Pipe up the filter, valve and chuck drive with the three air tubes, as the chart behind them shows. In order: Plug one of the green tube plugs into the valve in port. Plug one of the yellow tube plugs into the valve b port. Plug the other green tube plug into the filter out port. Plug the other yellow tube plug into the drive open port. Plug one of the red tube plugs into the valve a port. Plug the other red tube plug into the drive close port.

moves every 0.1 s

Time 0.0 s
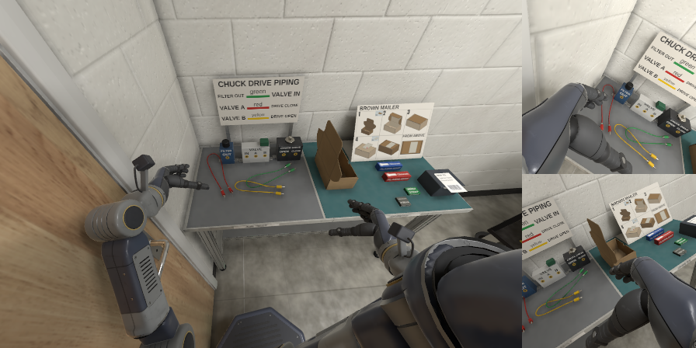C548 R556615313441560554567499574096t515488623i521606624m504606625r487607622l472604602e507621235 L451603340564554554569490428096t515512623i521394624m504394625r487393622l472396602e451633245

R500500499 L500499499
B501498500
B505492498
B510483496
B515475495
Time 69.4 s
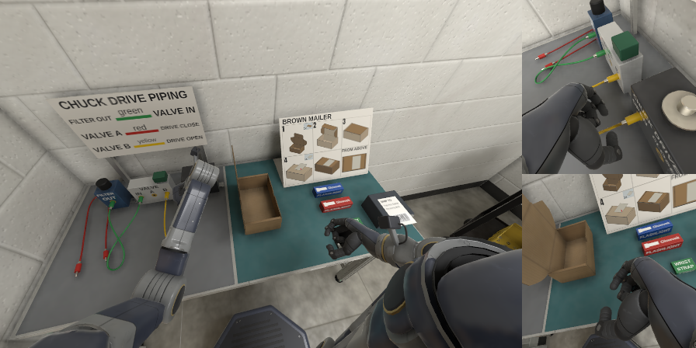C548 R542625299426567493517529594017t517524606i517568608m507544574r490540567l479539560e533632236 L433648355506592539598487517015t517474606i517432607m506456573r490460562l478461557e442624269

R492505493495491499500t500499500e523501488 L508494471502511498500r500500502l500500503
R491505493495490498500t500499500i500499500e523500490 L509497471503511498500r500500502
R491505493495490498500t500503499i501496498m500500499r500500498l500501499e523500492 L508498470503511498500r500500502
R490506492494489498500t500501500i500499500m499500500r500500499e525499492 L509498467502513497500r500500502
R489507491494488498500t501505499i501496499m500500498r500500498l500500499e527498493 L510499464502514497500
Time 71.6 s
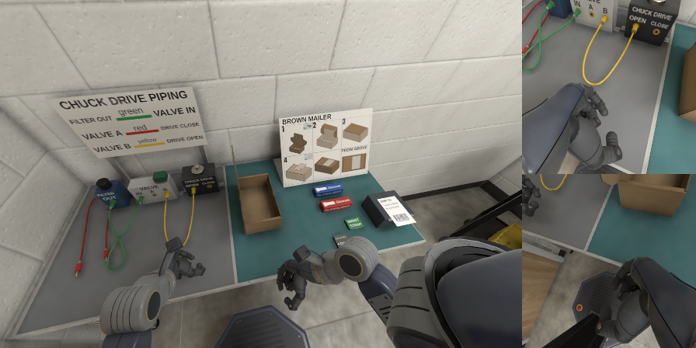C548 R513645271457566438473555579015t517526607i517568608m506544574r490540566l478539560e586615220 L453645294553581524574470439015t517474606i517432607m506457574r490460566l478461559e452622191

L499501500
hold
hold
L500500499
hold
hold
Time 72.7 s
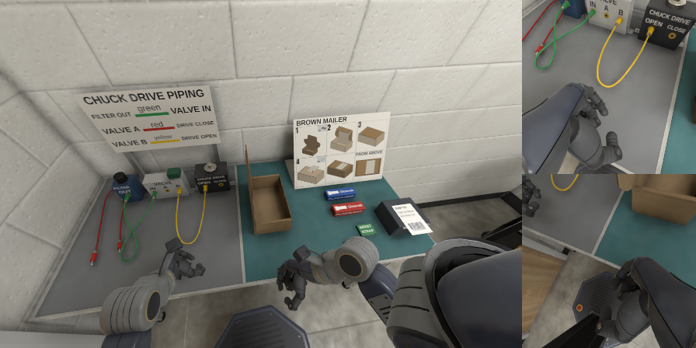C548 R513645271456566438473555579015t517526607i517568608m506544574r490540566l478539560e585615220 L453645293553581524573470439015t517474606i517432607m506457574r490460566l478461559e451622190

B507520558
B509522565
B509525571
B509526574
B509527576
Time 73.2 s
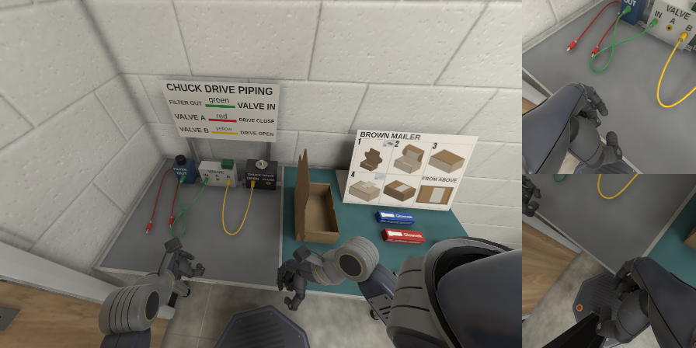C548 R513645271457566438473556578015t517526607i517568608m506544574r490540566l478539560e586615219 L453645293553581524573470439015t517474606i517432607m506457574r490460566l478461559e452622190

B509526576
B509526573
B508524569
B508522563
B507519555
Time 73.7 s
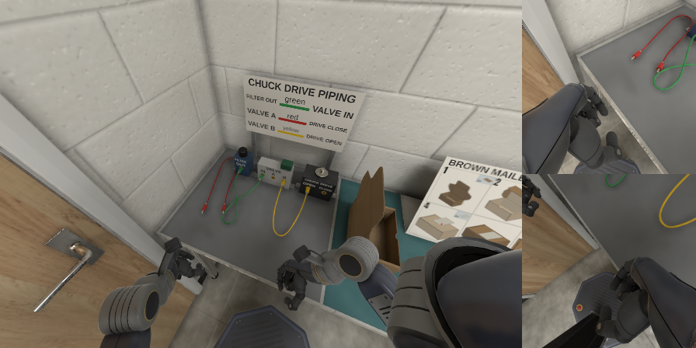C548 R513645271457566438473556578015t517526607i517568608m506544574r490540566l478539560e587615219 L453645293554581524573470439015t517474606i517432607m506457574r490460566l478461559e453622190

B506516546
B504512536
B503508524
B502504512
hold
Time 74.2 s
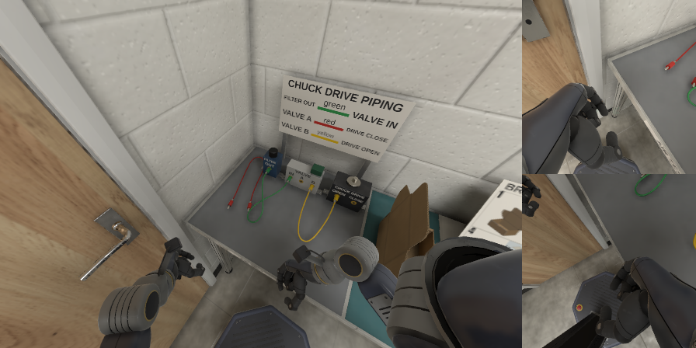C548 R513645271457566438473556579015t517526607i517568608m506544574r490540566l478539560e587615220 L453645294554581524573470439015t517474606i517432607m506457574r490460566l478461559e453622191

hold
hold
hold
hold
hold
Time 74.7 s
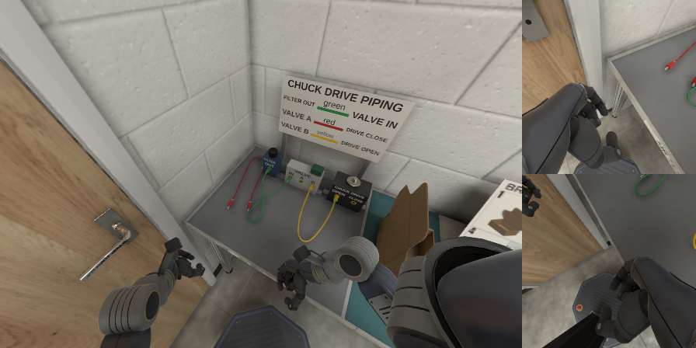C548 R513645271457566438473555579015t517526607i517568608m506544574r490540566l478539560e586615220 L453645294554581524573470439015t517474606i517432607m506457574r490460566l478461559e452622190

Re489504494
Re480507490
Re477507490
Re477507491
Re477506492
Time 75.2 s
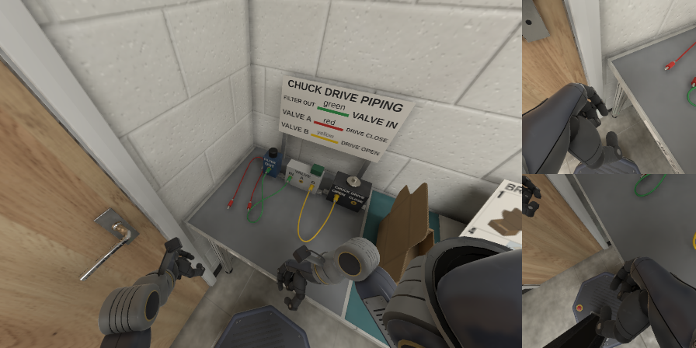C548 R513645271456566438473555579015t517526607i517568608m506544574r490540566l478539560e577618215 L453645294554581524573470439015t517474606i517432607m506457574r490460566l478461559e452622191

Re480505493
hold
hold
hold
R494501513503496500500
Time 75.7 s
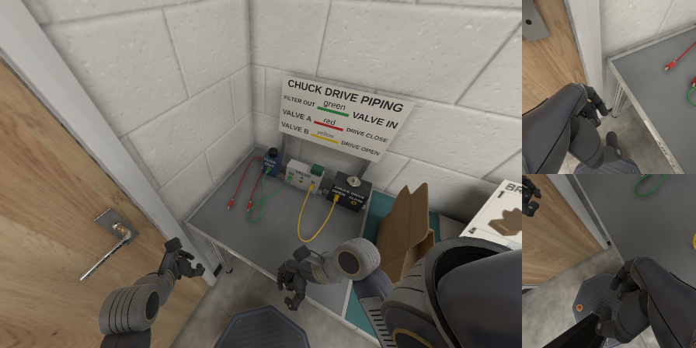C548 R513645271457566438473555579015t517526607i517568608m506544574r490540566l478539560e572619213 L453645294554581524573470439015t517474606i517432607m506457574r490460566l478461559e452622191

R486501528505491500500
R480501539507488500500
R476501544509487500500
R474501546509486501500
R474501546509485501500
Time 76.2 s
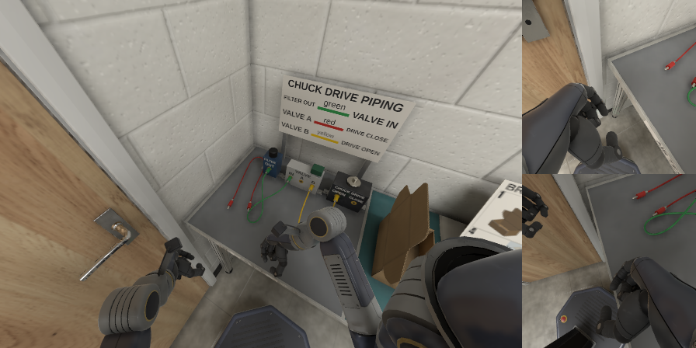C548 R503646292470574440455545577015t517526607i517568608m506544574r490540566l478539560e556633240 L453645293554581524573470439015t517474606i517432607m506457574r490460566l478461559e452622190

R475501547510485502500
R475501547510486503500
R476501547510486503500
R476501547510486503500
R476501547510486504500
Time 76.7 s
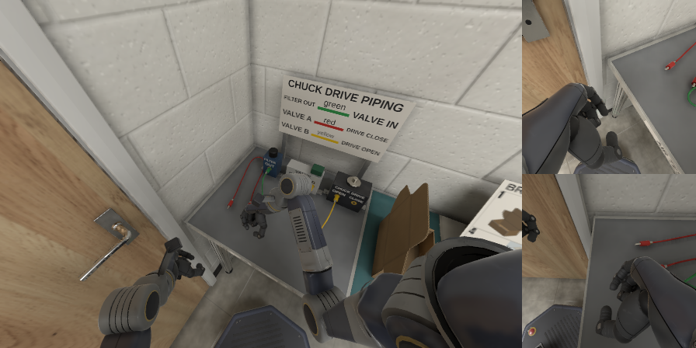C548 R490647319483583446432530567015t517526607i517568608m506544574r490540566l478539560e535633264 L453645293554581524573470439015t517474606i517432607m506457574r490460566l478461559e453622190

R476502546509486504500
R476502546509486505500
R476502547509486505500
R477505546509486506500
R478508545509486506500
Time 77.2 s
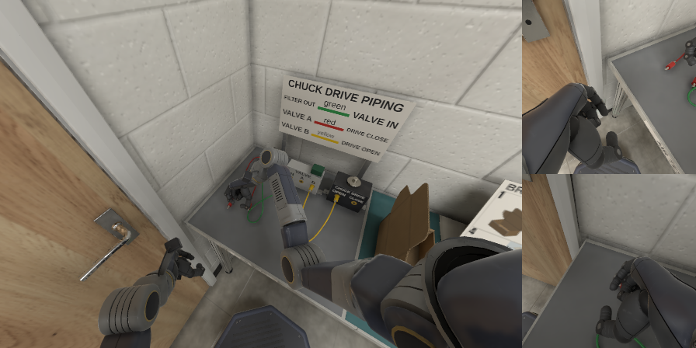C548 R477649345489589455413514548015t517526607i517568608m506544574r490540566l478539560e525622287 L453645293554581524573470439015t517474606i517432607m506457574r490460566l478461559e453622190

R480514539508488506500
R484519532506490506500
R489522522505491505500
R494521514505493504500
R498513507
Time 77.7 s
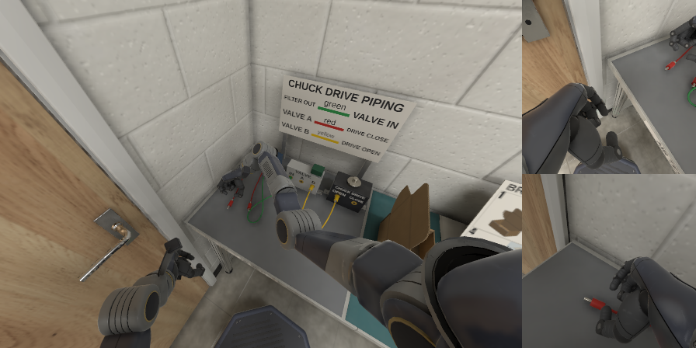C548 R469659361490592462405501530015t517526607i517568608m506544574r490540566l478539560e522609302 L453645293554581524573470439015t517474606i517432607m506457574r490460566l478461559e453622190

hold
R501500499
hold
hold
hold
hold
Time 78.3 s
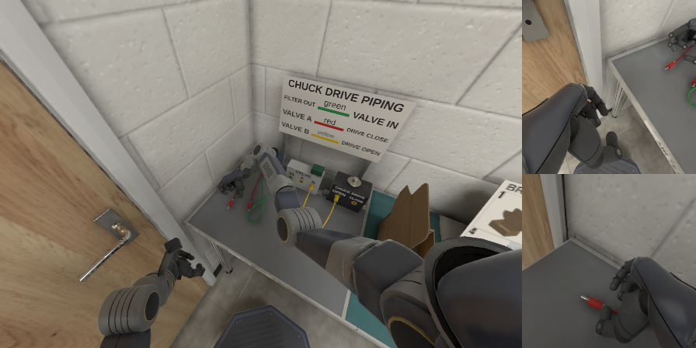C548 R469660362489592463405500530015t517526607i517568608m506544574r490540566l478539560e523609303 L453645293554581524573470439015t517474606i517432607m506457574r490460566l478461559e453622190

R501499498
hold
hold
hold
R500508495500502500500
R500517492500504500500
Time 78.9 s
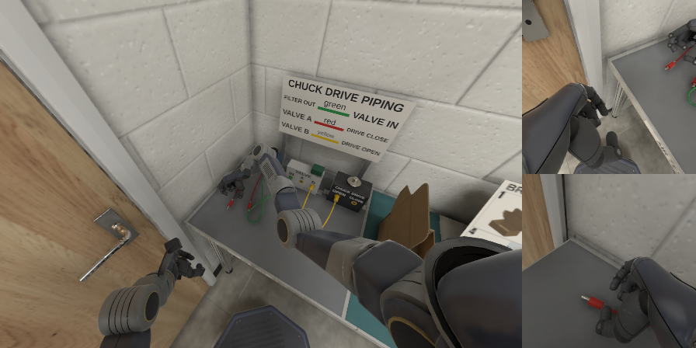C548 R469661361488592463405500531015t517526607i517568608m506544574r490540566l478539560e523610301 L453645293554581524573470439015t517474606i517432607m506457574r490460566l478461559e453622190

R499520492500504500500
R499517494
R500514496
R500510497
R500505498
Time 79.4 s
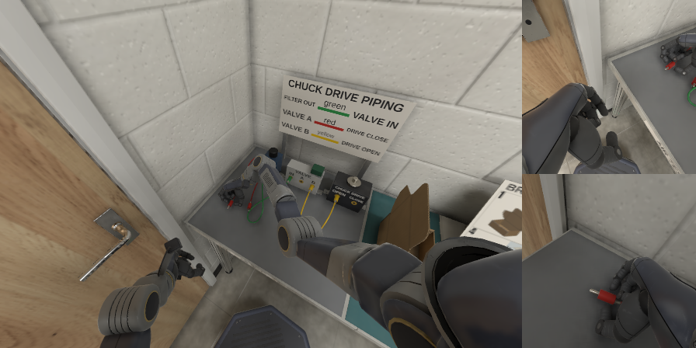C548 R468670359487592464406500535015t517526606i517568608m506544574r490540566l478539560e523613299 L453645293554581524573470439015t517474606i517432607m506457574r490460566l478461559e453622190

hold
hold
hold
Rt500505500i500495500
hold
hold
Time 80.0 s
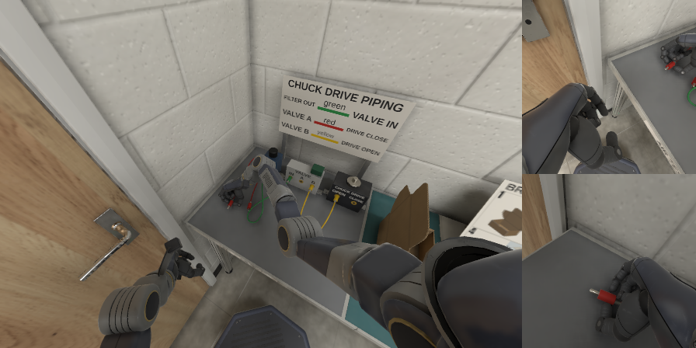C548 R468670359487592464406500535009t518529606i518564607m506544574r490540566l478539560e523613299 L453645293554581524573470439015t517474606i517432607m506457574r490460566l478461559e453622190

Ri501496501
Ri500496501
Rt499502501i500496501
Rt499503500i500495500
R502503498500500500500t500504500i501495500
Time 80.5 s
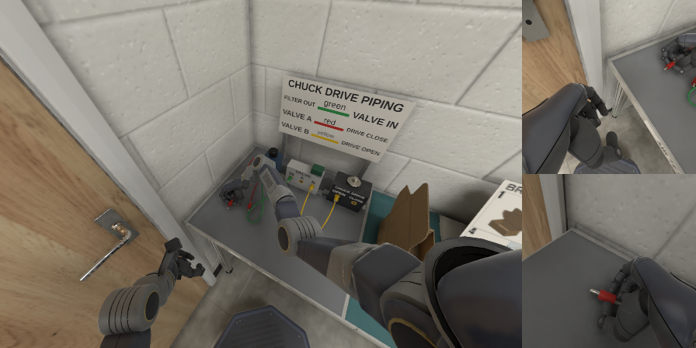C548 R468670359487592464406500535004t518532606i518559608m506544574r490540566l478539560e523613299 L453645293554581524573470439015t517474606i517432607m506457574r490460566l478461559e453622190

Rt500499500i500499500
Rt500506497i501494496m500500499r500500498l500500498
Rt501514493i502487492m500500497r500500497
Rt502519490i504483489l501500497
Rt502517491m500500497r500500497l501501497
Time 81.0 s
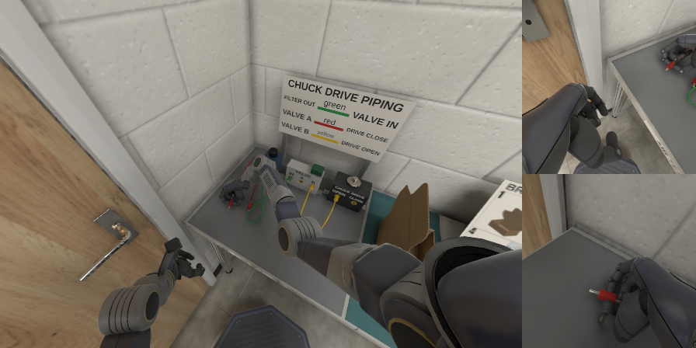C548 R468670358487592464406500535001t518534604i520557606m506544571r490540564l479539558e523613298 L453645293554581524573470439015t517474606i517432607m506457574r490460566l478461559e453622190

Rt502518491i501483490m500500497r500500497
Rm500500497r500500497l501500498
Rm500500497r500500497l500500498
Rm500500497l500500498
R502496499m500500497r500501497l500500498
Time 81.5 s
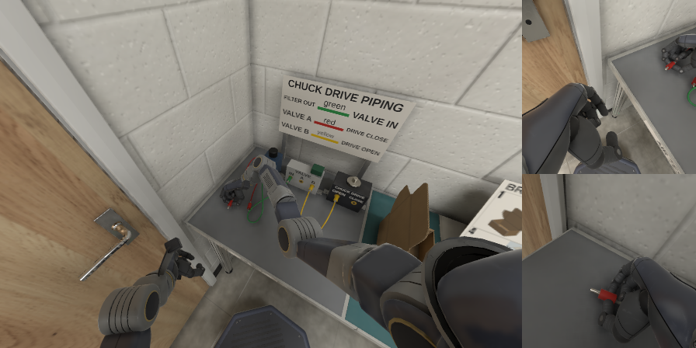C548 R468670358487592464406500535001t518535605i519558607m506544567r490540559l479540554e523613298 L453645293554581524573470439015t517474606i517432607m506457574r490460566l478461559e453622190

R504486499
R505472499t502516491i504484490m500500497r500501498l500501498
R506460497t501512494i502488493r500501498l500501498
R504453493t501508496i502491495m500501497l500501498
R499449489t501510495i502489494r500501499e492499497
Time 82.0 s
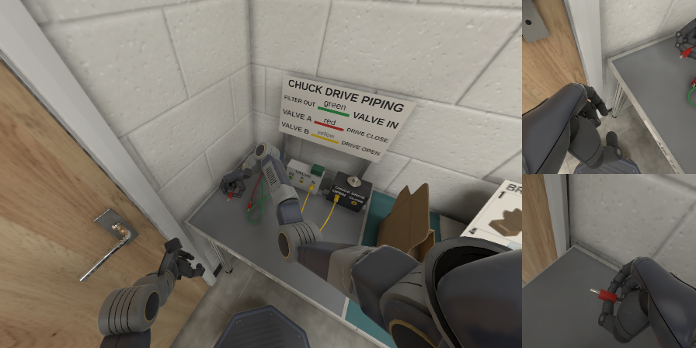C548 R470651357487593465406500535002t518534605i519558607m506544563r490541556l478541551e523615296 L453645293554581524573470439015t517474606i517432607m506457574r490460566l478461559e453622190

R493450486499501500500t502512494i503487493m500501499r499502499l500501499e489498496
R489454483499503500500t502514493i503485491
R489464483499508500500t502516492i504483490
R491476486500514499500t502518490i504482488
R494483489500518499500
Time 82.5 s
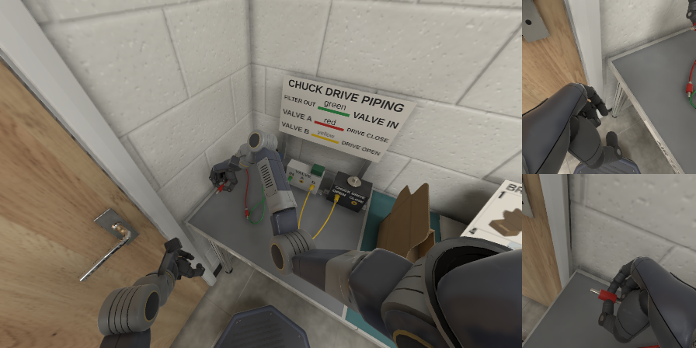C548 R465631349482593467413501550002t517535605i518558607m506545562r490543556l478542550e519617291 L453645293554581524573470439015t517474606i517432607m506457574r490460566l478461559e453622190

R495485490500519500500
R494485490499519500500
R494485490499518499500
R494484490500518499500
R494484490500519499500
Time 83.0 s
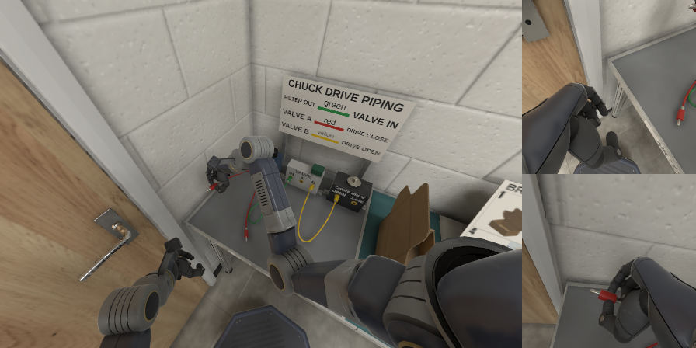C548 R461623344472593475437502577002t517535605i519558607m506545562r490543556l478542550e517621282 L453645293554581524573470439015t517474606i517432607m506457574r490460566l478461559e453622190

R494484490500519499500
R494485490499519499500
R494486490499519499500
R495488490500519499500
R499495494500519499500
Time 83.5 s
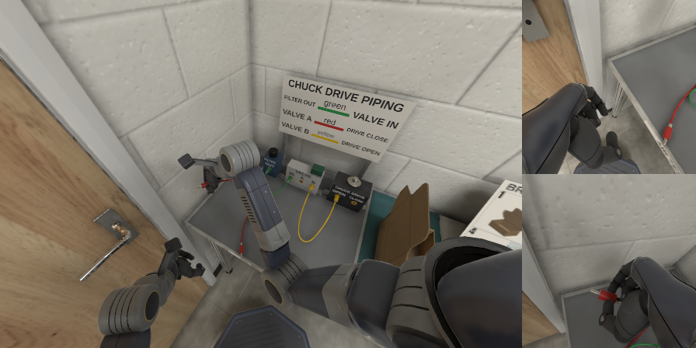C548 R458616340466593486469503595002t517535605i519558607m506545562r490543556l478542550e514622277 L453645293554581524573470439015t517474606i517432607m506457574r490460566l478461559e453622190

R504506499499519499500
R507513503499519499500t503516492i503484490
R509515505499518499500t503511495i503488493
R509515506499518499500t502507497i501492496r500501499
R509514506500519499500
